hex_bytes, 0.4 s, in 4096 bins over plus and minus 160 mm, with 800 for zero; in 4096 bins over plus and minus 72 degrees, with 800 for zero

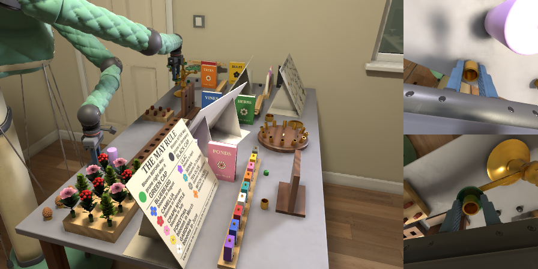R -155 583 1863, -1 100 0, 44 0 90, 37. L -449 727 1137, 0 100 0, -4 0 -100, 27. Base. Camera 750, 0 47 88, 100 0 0

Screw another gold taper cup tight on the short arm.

7CF7CC61E8007F67BDAAD800800800800800800D81800800800
